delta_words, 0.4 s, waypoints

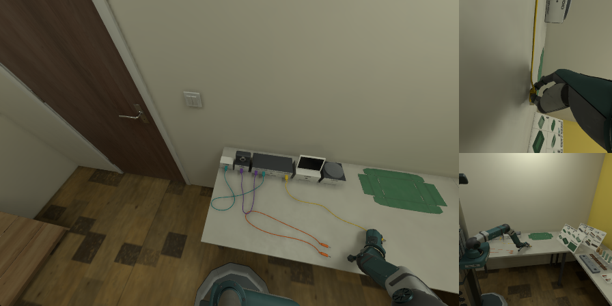R 718 859 97, 79 60 -12, 25 -14 96, 0, tips 19 58 116, 25 78 126, 5 40 64. Base. Head 100 54. Camera 877, 0 81 59, 100 0 0

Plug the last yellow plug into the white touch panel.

R left 39 up 20 away 34 tipnear 13 ccw 10 tipright 3t504512492i498488498m500500500 B499500500
